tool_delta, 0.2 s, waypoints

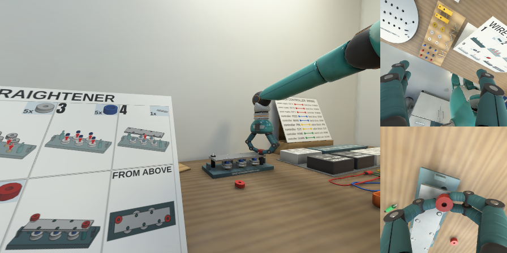R 310 138 550, 1 100 -1, 63 -1 -78, 20, tips 0 -19 129, 12 18 130, -12 17 130. L -464 -174 7, 0 100 0, 75 0 66, 126, tips 0 75 145, 12 -74 147, -12 -74 147. Base. Head -41 2. Camera 203, 0 4 100, 100 0 0

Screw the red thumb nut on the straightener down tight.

R500500500500500492485t500502499i500499499m500499499 L500500500 B500500500 E501500
